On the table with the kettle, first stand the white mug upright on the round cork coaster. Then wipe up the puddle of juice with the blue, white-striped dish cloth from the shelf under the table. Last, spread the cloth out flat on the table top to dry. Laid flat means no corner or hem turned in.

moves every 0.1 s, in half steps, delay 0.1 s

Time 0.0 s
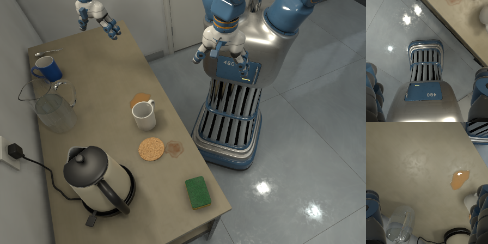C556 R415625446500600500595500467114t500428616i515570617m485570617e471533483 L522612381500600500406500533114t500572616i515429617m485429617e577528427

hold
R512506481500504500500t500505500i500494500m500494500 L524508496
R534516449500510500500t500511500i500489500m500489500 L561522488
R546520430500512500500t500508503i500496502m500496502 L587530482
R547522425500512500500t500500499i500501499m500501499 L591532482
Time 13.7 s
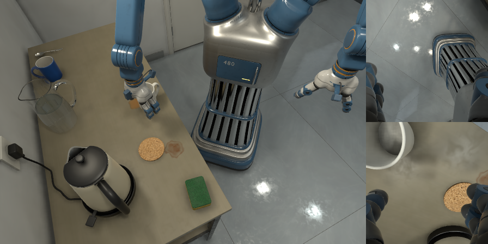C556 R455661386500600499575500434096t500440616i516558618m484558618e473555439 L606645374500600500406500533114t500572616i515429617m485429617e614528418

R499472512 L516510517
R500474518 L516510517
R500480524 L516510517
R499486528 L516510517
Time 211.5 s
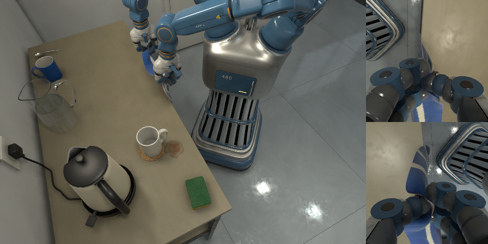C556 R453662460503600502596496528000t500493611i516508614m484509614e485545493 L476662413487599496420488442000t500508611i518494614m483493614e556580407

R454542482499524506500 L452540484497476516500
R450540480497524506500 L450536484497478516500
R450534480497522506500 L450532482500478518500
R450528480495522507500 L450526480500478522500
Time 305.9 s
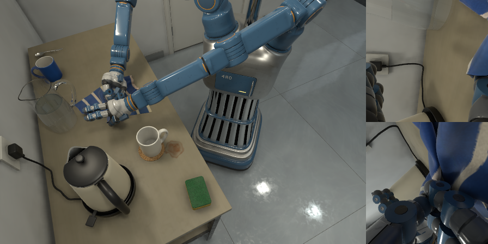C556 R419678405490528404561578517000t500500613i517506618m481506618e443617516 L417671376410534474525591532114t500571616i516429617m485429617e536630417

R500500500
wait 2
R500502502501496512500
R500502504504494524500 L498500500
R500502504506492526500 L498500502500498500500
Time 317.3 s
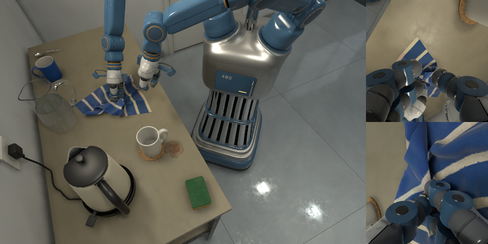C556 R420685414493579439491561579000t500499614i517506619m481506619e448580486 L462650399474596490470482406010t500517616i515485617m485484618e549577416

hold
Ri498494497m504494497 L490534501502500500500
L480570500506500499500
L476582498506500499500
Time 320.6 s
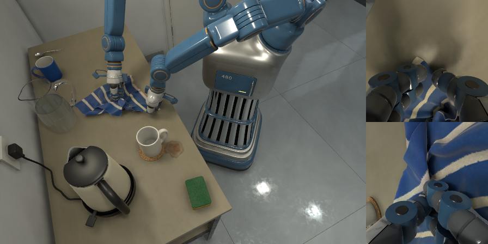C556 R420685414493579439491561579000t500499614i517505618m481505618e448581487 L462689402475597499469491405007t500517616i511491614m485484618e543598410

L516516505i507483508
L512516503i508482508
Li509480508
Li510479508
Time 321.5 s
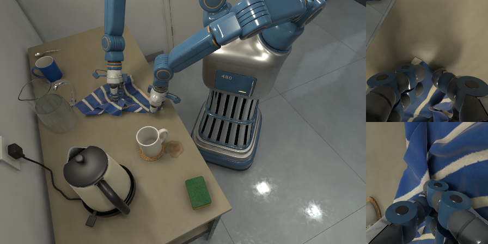C556 R420685414493579439491561579000t500499614i517505618m481505618e448581487 L464688403475597499469491405008t500517616i511489615m485484618e544596410

Rt500503498i498496498m502496498 Li514474508
R498498502t500490505i498509504m502509504 Li514473508
R498494504t500470508i498531506m502531506 Li515473508
R498492504t500451505i498551500m502552500 Li515472508
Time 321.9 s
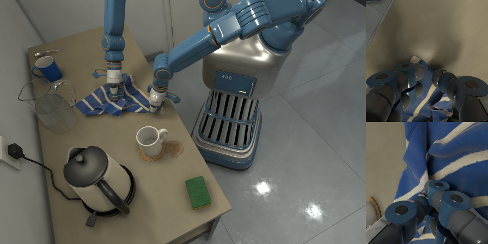C556 R420685414493579439491561579000t500496616i517508620m481508619e448580487 L464688403475597499469491405008t500517616i513488615m485484618e544596410

R498490504t500447499i499549497m503546498 Li516471507
R499486506t500464496i499534495m503537495 Li516471507
R499484506504498500500t500480495i499523494m503529494 Li516470506
R498456496514490503500t500490496i499521493m502529491e538448454
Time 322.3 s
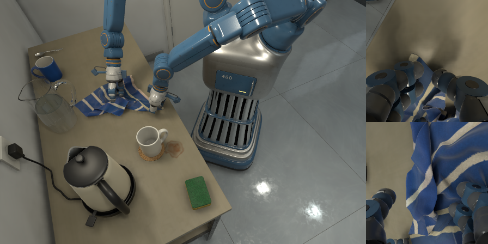C556 R420681415493579439491561579078t500446619i516549621m484544621e450577487 L464688403474597499469491405009t500517616i514487616m485484618e544596410

R499426484525484508500i500513496m502525491e560428432 Li516469506
R500424474525480510500i500504499m500509497e560438434 Li515469506
R499444472521476510500t500498499m500498501
R496468478517470512500i500497501m499493503 Li514470506
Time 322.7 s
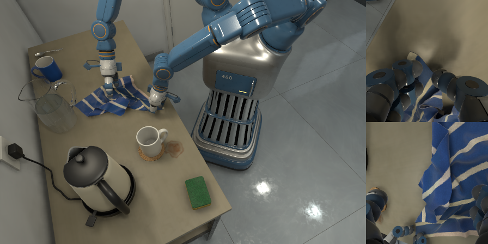C556 R420668411496587451477547585104t500439616i515563616m485568614e460565475 L464688403474597499469491405010t500517616i516485617m485484618e544596410

R498484482513466513500 Li514469506
R501490484509466513500 Li513469506
R501492484507466513500m500498501
R498492482509466513500 Li512469506
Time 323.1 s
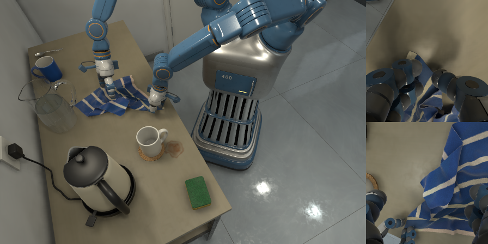C556 R420664408498591458452535580101t500438616i515561617m485562617e464563469 L464687403475597499469491405010t500517616i517485617m485484618e544596410

R498492482509468513500
R500494480509468513500
R500494480509466511500
R500494480507466511500 Li511468506
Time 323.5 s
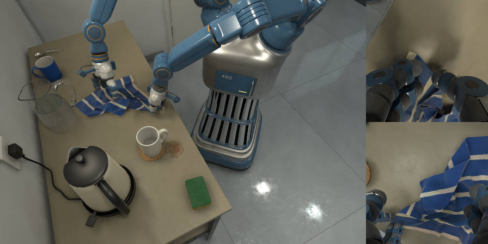C556 R420662403499593464429524566100t500438616i515561617m485561617e465564465 L464687403475597499469491405010t500517616i517485617m485484618e544596410

R500494480507466513500
R500496480509466513500
R498496480509468513500 Li510468506
R500498482507468513500
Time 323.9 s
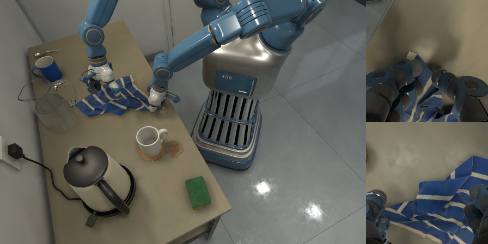C556 R420661399498595470412513546100t500438616i515561617m485561617e466565461 L464687403475597499469491405010t500517616i516485617m485484618e544596410

R500500482507466513500
R498500482509466511500
R498500482509466511500 Li510468506
R498502482507466511500
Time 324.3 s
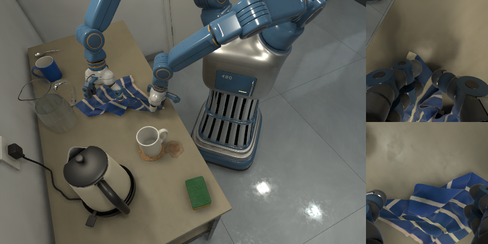C556 R420661395496597475403501522100t500438616i515561617m485561617e466567457 L464687403475597499469491405010t500517616i516485617m485484618e544596410

R500504482505466510500 Li509467506
R498504482505464508500
R499506484505464506500
R499508484503466506500
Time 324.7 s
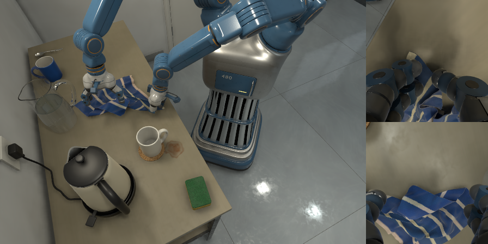C556 R420661391495597478400494495100t500438616i515561617m485561617e466569454 L464687403475597499469491405010t500517616i516485617m485484618e544596410

R499508484503464508500
R499508484505464508500 Li509468506
R499510484505464506500
R497512486505464506500 Li508468506
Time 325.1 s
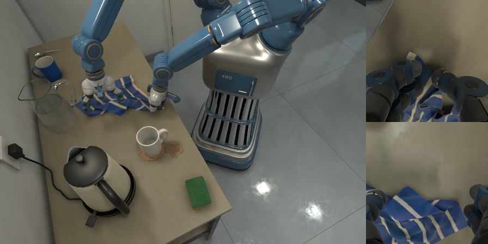C556 R420663388496598480406489467100t500438616i515561617m485561617e464573452 L464687403475597499469491405010t500517616i516485617m485484618e544596410

R497512486505464508500
R499510484503466508500
R501512484505464506500
R497512486505464506500
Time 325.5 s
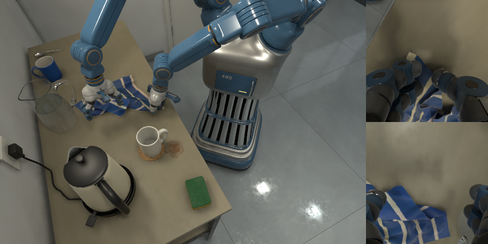C556 R420666384496598482420486442100t500438616i515561617m485561617e463577450 L464687402475597499469491405010t500517616i515485617m485484618e544596410

R497512486505464508500
R499510486505464508500
R499512486503464506500
R497512486503466506500
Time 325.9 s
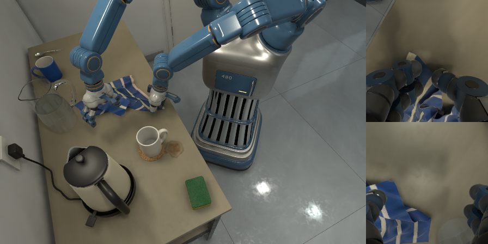C556 R419668381496599484440485421100t500438616i515561617m485561617e462581447 L464687402475597499469491405010t500517616i515485617m485484618e544596410

R497512488505468508500
R499508492502480504500
R500502496
R500500500500500500500
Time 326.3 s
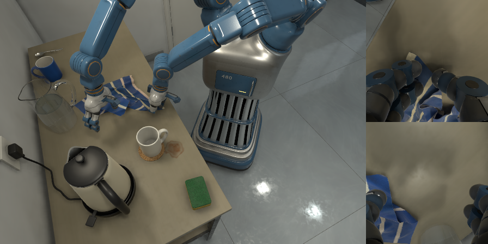C556 R419670379495599485457485411100t500438616i515561617m485561617e461585446 L464687402475597499469491405010t500517616i515484617m485484618e544596410

hold
R498504500
R498520504
R499538510
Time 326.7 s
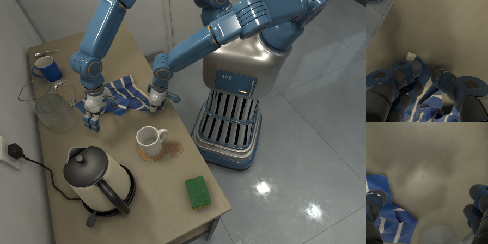C556 R419671379495599485457484411100t500438616i515561617m485561617e461585446 L464687402475597499469491405010t500517616i515484617m485484618e544596410

R499544514
R499544512
R501542510 Li508469507
R501538510e490516505
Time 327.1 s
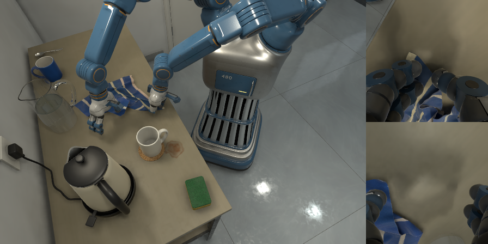C556 R419680382495599485457485411100t500438616i515561617m485561617e459588446 L464687402475597499469491405010t500517616i515484617m485484618e544596410

R499530508 L507524507
R499522506 Li508469506
hold
R500504502
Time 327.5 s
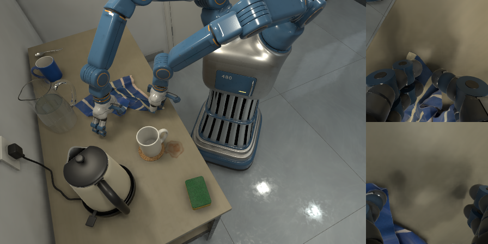C556 R419686384495599485457485411100t500438616i515561617m485561617e458591446 L464687402475597499469491405010t500517616i515485618m485484618e544596410

hold
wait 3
R498502498 Li507468506
hold
hold
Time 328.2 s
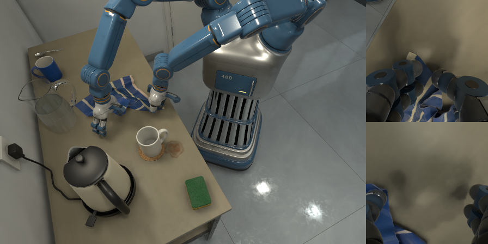C556 R419686384495599485457485411100t500438616i515561617m485561617e458591446 L464687403475597499469491406010t500517616i515485618m485484618e544596410

hold
Li507467505
hold
R498502500 L509522505
R498504500 L509518505
R500506500t500500501 L509518507
L507518507i507471505
L507516507i507473505
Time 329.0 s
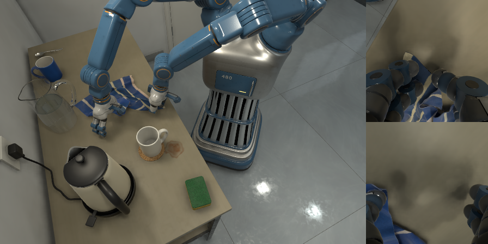C556 R419686384495599486457485411101t500438616i515561617m485561617e458591446 L464687402475597499469491406012t500517616i515481618m485484618e544596410

R500508500 Li507474505
R498508500498500502500t500501500 Li507476505
R496506496496500502500 L505516506i507478505
R491504491492500503500 Li507479505
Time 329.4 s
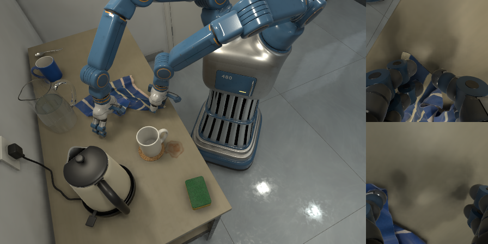C556 R419686383495599486457485411101t500438616i515561617m485561617e458592445 L465687403475597499469491405013t500517616i516478619m485484618e545595410

R487502485488500505500 L505516506i506481505
R482502482487500507500 L507516505i506482504
R480500476485500507500t500504501 L507516505i506483504
R478498474485500507500 Li506484504
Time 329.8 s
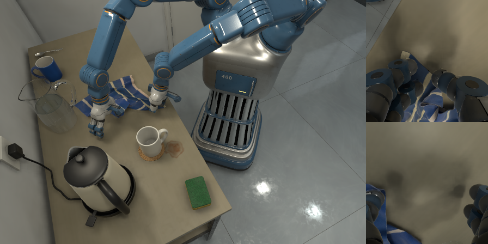C556 R417686381492598481457479412103t500435615i515561617m485561617e457592446 L465686403475597499469491405013t500517616i516479620m485484618e545595409

R477498472483500510500t500505501 L504514504i506485504
R479498472483500510500 Li505486504
R479498472483500510500t500505501 Li505487503
R477496472483500512500 Li505487503
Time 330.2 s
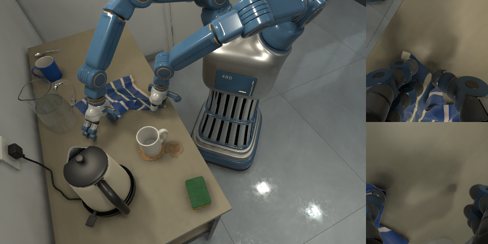C556 R412684375487595471458468415101t500437615i515561617m485561617e457593446 L465686403475597499469491405012t500517616i516480620m485484618e545595409

R478496474485500511500t500504501 Li505488503
R480496476485500511500 L504512502i505489502
R482496476485500511500t500501501 Li505490502
R482496478487500509500 Li505491502
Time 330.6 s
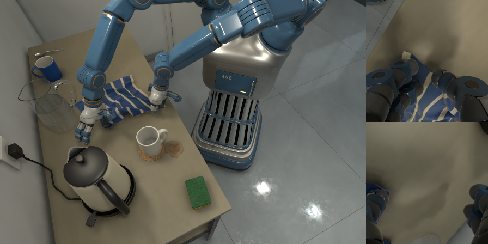C556 R408682370480590462461457419098t500440616i515561617m485561617e457594446 L465686403475597500469492405012t500517616i516480620m485484618e545595409

R484496481489500509500 Li505492502
R486496483491502509500t500499500 Li504493502
R489496485491502509500 L504512500i504494502
R491498487493500507500t500498500
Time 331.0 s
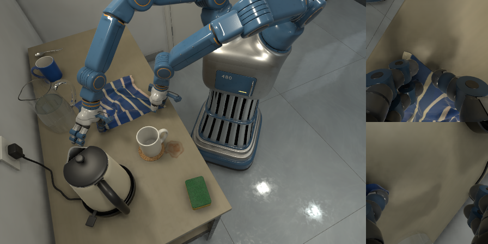C556 R405681366474586455463449422098t500440617i515561617m485561617e457595445 L465687403475597500469492405012t500517616i516480619m485484618e545595409

R493498491 Li504495502
R495500494496500502500t500499500 L502510500i504496502
hold
Li504497501
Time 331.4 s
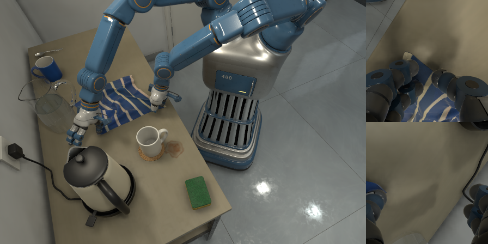C556 R403680364472583452465445425100t500438616i515561617m485561617e457596444 L465687403475597500469492405012t500517616i515481619m485484618e545595409

Li504497501
Rt500500499 Li504498501
R500480502t500504499i500494500m500493500
R503440506t500510499i500488500m500488500 Li504499501
R508420519502496500500t500512500i500488500m500487500
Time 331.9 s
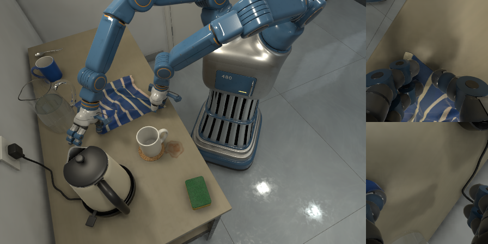C556 R403678364471583452465444425099t500439616i515560617m485560617e457594445 L465687404476597500469492405011t500517616i516482618m485484618e545595410

R514438539504488500500t500513500i500488500m500487500 Li503500501
R517462557506480499500t500513500i500488500m500487500 Li503500501
R522474566510472499500t500512500i500488500m500488500
R527478574512466499500t500501500i500499500m500499500 Li503500500
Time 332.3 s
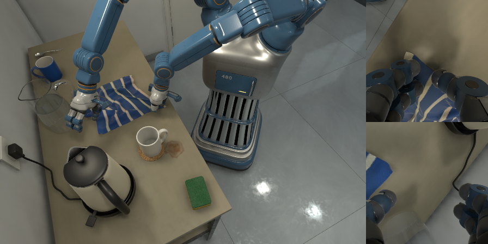C556 R406665372475584452472446421071t500452616i515546617m485545617e457581454 L465687404476597500469492405011t500517616i516483618m485484618e545595410

R530478584512466499500t500504500i500497500m500497500 Li503500500
R530478588512466499500t500504500i500496500m500496500
R530480590512466497500 Li503500500
R532484589512466497500t500505500i500495500m500496500
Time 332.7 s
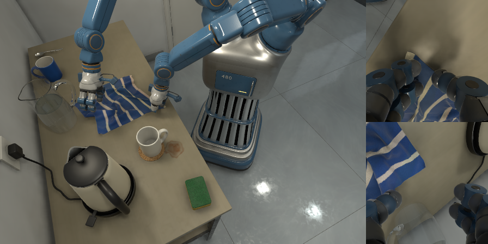C556 R412659390487588455493454412059t500458616i515541617m485540617e456573471 L465687404476597500469492405010t500517616i516484618m485484618e545595409

R532492587510466499500t500502500i500498500m500498500 Li502500501
R534504583508466499500t500505499i500496499m500496499
R533514577506464499500t500501500i500499500m500499500
R533520575506464497500t500504500i500497500m500497500
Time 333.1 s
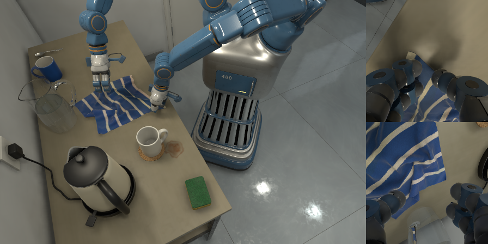C556 R420658409498591459516460410051t500462616i515537617m485536617e458566485 L465687404476597500469492405010t500517616i516485617m485484618e545595409

R533526575504464498500t500499500i500499500m500500501
R533528575504466500500t500499500
R533528575504466500500m500501500 Li501498501
R533526573504464500500
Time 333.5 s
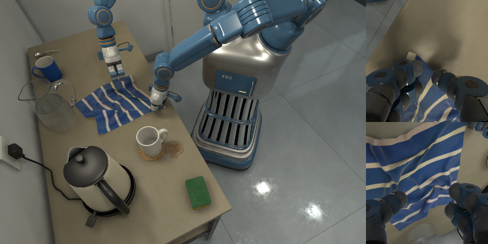C556 R427663427509593464540463416049t500464616i515535617m485535618e459565495 L465687404476597500469492405009t500517616i516486617m485484618e545595410

R533526573504466500500 Li501497501
R530526568504470500500e503502534
R525522556504474500500e503504528
R517514537504482500500e501502516 Li501497501
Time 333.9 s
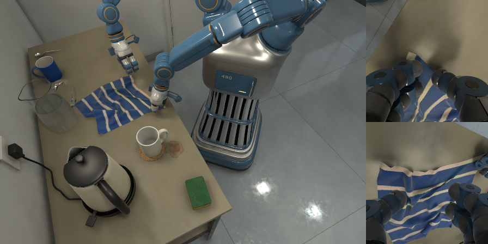C556 R434669443517594469561465428050t500463616i515535617m485535617e460565504 L465687404476597500469492405010t500517616i515485617m485484618e545595409

R507506515502492500500
hold
hold
hold
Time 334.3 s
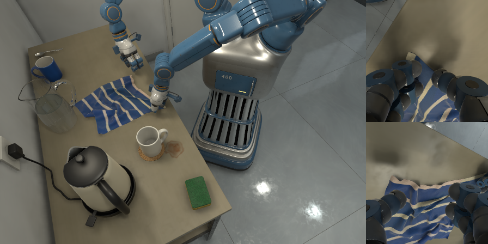C556 R436671448520594472566466433050t500463616i515535617m485536617e460565506 L465687403476597500469492405010t500517616i515485617m485484618e545595409

R497524494 Li501497502
R495550488
R493558489
R493550491
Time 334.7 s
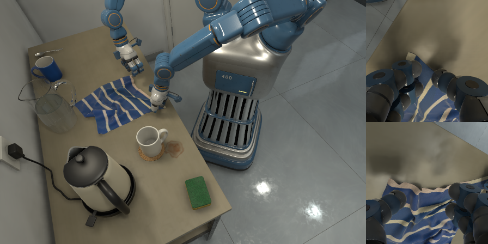C556 R436678446520594472566466433050t500463616i515535617m485536617e456569505 L465687403476597500469492405010t500517616i515485617m485484618e545595409

R495538492
R497526494500500500500
R498514498
hold
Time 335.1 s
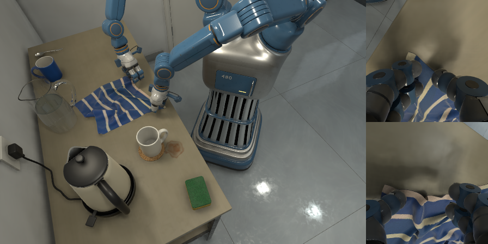C556 R435685444520594472566466433049t500463616i515535617m485536617e451576503 L465687403476597500469492405010t500517616i515485617m485484618e545595409

hold
R500502498
R502504498t500499501
R502504498500502498500 L500508498
hold
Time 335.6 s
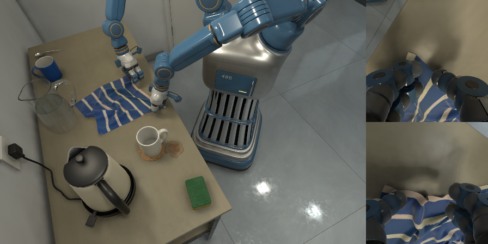C556 R435685444520594473566467433049t500464615i515535617m485536617e451576503 L465687403476597500469492405010t500517616i515485617m485484618e545595409

R502506500 L500510498
R504506504 Li501496502
R507506509
R510506517t500498501
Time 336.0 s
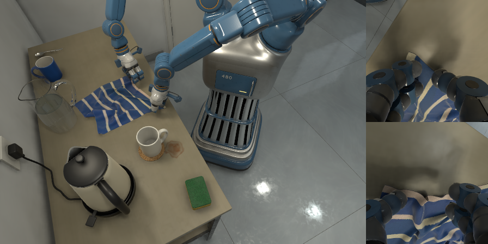C556 R435685444520594473566467432048t500464616i515535617m485536617e451576503 L465687403476597500469492405010t500517616i515485617m485484618e545595409

R514506523t500497501
R517508529t500496501 Li501496503
R519508532t500495501
R521510536t500494501
